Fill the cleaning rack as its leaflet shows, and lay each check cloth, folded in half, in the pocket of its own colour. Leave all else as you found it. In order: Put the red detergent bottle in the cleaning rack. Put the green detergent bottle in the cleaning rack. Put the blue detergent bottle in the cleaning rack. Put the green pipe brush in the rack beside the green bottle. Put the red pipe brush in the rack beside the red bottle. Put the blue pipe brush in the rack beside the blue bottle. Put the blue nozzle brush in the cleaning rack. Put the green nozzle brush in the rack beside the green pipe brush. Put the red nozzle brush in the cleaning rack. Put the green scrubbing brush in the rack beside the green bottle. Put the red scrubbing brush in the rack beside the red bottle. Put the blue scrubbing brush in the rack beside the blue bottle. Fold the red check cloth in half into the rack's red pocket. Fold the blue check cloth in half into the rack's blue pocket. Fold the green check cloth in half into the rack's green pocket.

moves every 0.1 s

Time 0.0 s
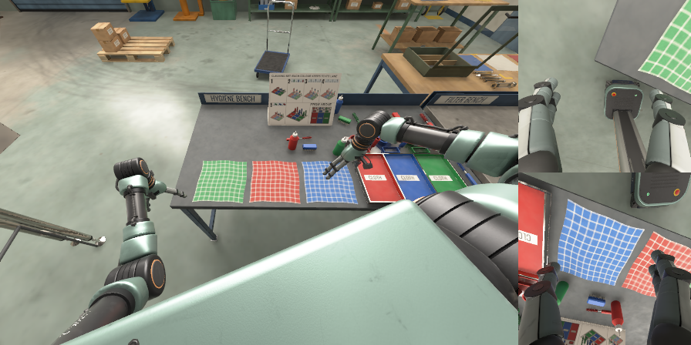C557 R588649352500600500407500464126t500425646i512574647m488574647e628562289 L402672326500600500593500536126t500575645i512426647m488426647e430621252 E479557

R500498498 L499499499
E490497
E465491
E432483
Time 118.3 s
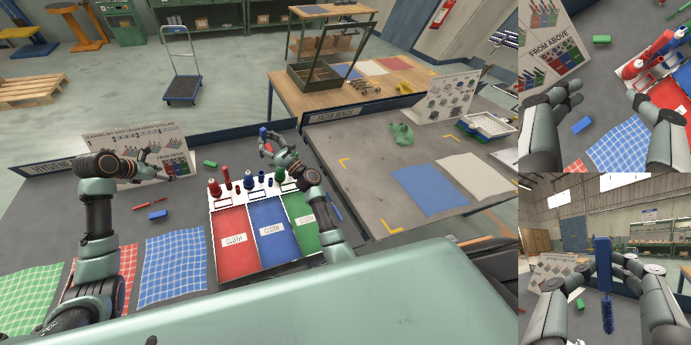C554 R507617377434480573574499567016t500482645i512515646m488516646e562631256 L412636346521585549592500461062t500540645i512462646m488461646e411621247 E488554

R500510499
R500515499499500500500
R500519499
R500522499499500500500
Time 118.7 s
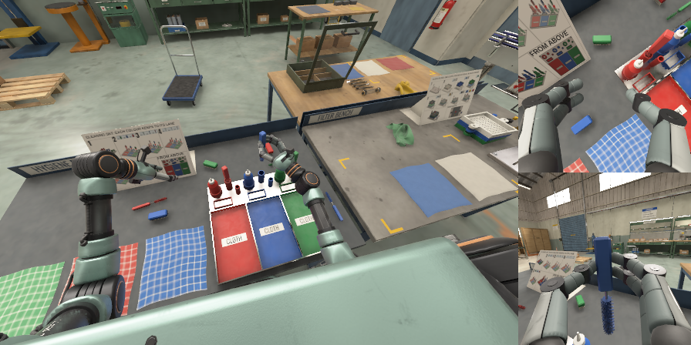C554 R506624377434481573574500567016t500482645i512515646m488516646e562631256 L412636346521585549592500461062t500540645i512462646m488461646e411621247 E488554

R500522499499500500500
R500521499498500500500
R500521499
R500522499499500499500
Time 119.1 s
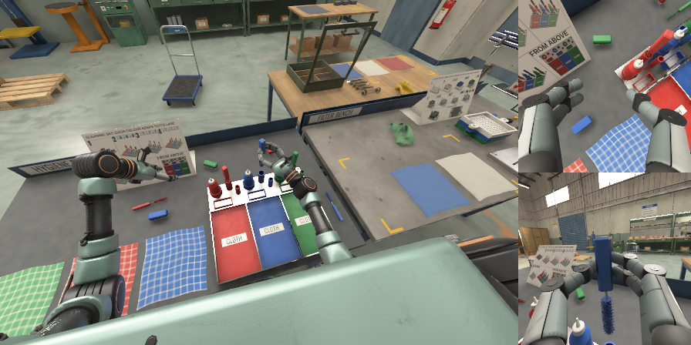C554 R506633377434483573574501567016t500482645i512515646m488516646e561631257 L412636346521585549592500461062t500540645i512462646m488461646e411621247 E488554

R500521500
R500516499499500500500
R500511499
hold
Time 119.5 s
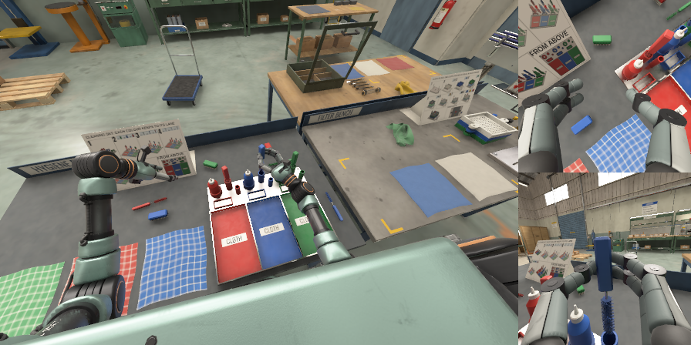C554 R506641377434484573574502567016t500482645i512515646m488516646e560631258 L412636346521585549592500461062t500540645i512462646m488461646e411621247 E488554

hold
hold
hold
R501500499
R501502499
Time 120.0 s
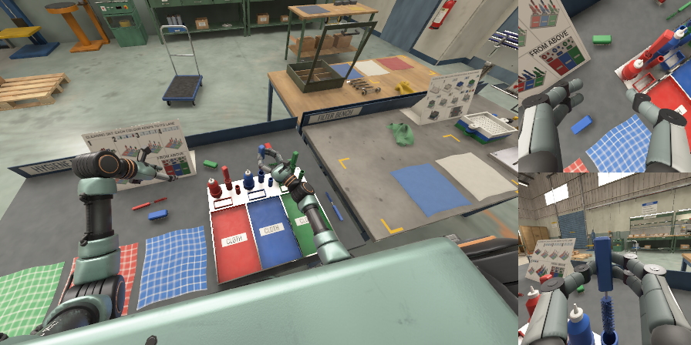C554 R506641377434484573574502567016t500482645i512515646m488516646e560631258 L412636346521585549592500461062t500540645i512462646m488461646e411621247 E488554

R501503499
R501504499
R501505499
R501505499
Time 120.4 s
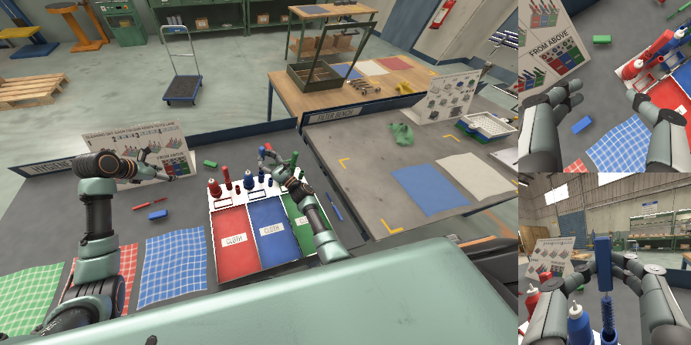C554 R506644377434484573574502567016t500482645i512515646m488516646e560631259 L412636346521585549592500461062t500540645i512462646m488461646e411621247 E488554

R500505499
R500505499
R501505499
R501504499
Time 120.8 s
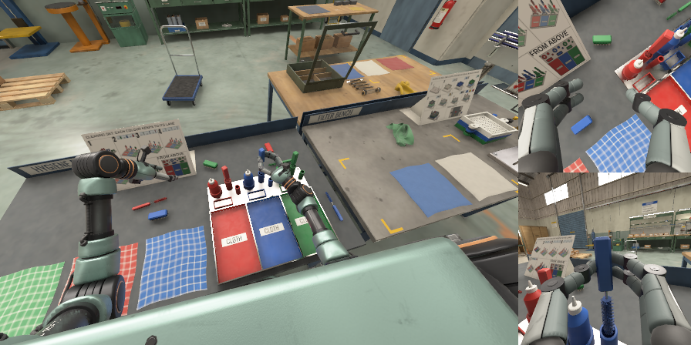C554 R506646377434484574574502567016t500482645i512515646m488516646e560631260 L412636346521585549592500461062t500540645i512462646m488461646e411621247 E488554

R500505498
R500505498
R501504499
R501504500
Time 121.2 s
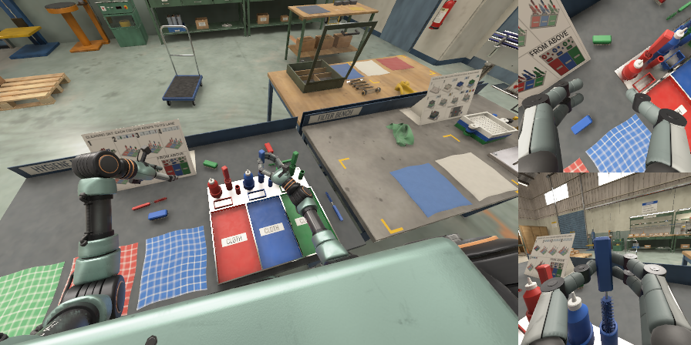C554 R506649377434484573574502567016t500482645i512515646m488516646e559631260 L412636346521585549592500461062t500540645i512462646m488461646e411621247 E488554

R501505499
R500505499
R500505499
R500504499
